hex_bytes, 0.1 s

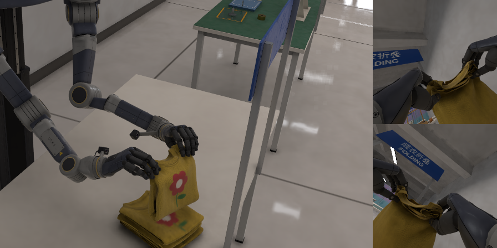R -4 809 1114, 92 30 -26, 29 -95 -8, 4, tips 16 40 123, 22 59 126, 4 59 126, -12 52 122, -28 54 109. L 78 809 1211, 38 32 -87, -12 95 29, 4, tips 17 -42 123, 21 -61 126, 5 -60 125, -13 -55 122, -28 -56 109. Base. Camera 1051, 5 50 86, 99 -11 0

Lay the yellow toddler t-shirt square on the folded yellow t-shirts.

7E27ED8528108057FCFFF8008008008008008008008008008008008008008008007DA8128477F88097F9FFF800800800800800800800800800800800800800800800800800800
